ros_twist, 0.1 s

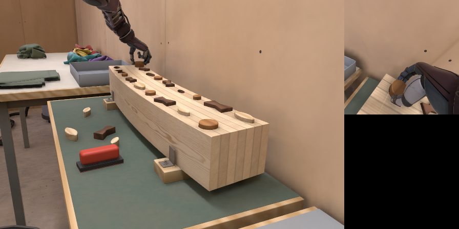R 655 -221 928, 17 16 -97, 69 -72 1, 36, tips 13 14 105, 20 62 106, 5 63 106, -8 34 53, -18 33 48. Base. Camera -438 -1009 1126, 83 47 -31, 50 -87 1

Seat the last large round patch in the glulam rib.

twist: {linear: {x: 0.006, y: 0.001, z: -0.020}, angular: {x: 0.00, y: 0.00, z: 0.00}}
gripper: {position: 0.032}
thumb: {thumb_x: 0.000, thumb_y: 0.000, thumb_z: 0.000}
index: {index_x: 0.000, index_y: 0.000, index_z: 0.000}
middle: {middle_x: 0.000, middle_y: 0.000, middle_z: 0.000}
ring: {ring_x: 0.000, ring_y: 0.000, ring_z: 0.000}
little: {little_x: 0.000, little_y: 0.000, little_z: 0.000}
cmd_vel: {linear: {x: 0.000, y: 0.000}, angular: {z: 0.00}}
